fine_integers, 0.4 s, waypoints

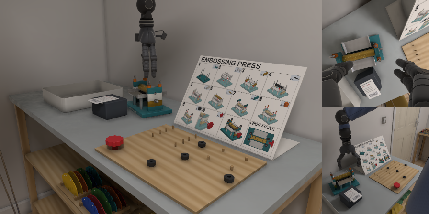R 764 -28 200, 0 -2 -100, -45 -89 2, 114, tips 0 -72 177, 15 65 178, -15 64 178. Base. Camera 107 -975 389, 58 76 -29, 79 -61 0
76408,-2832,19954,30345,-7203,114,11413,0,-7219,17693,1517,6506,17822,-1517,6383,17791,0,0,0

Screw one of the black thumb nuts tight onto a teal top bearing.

74694,-12919,18392,30388,-7211,-29,8390,0,-5870,17697,1517,4635,17823,-1517,4454,17791,-2,-1,-4
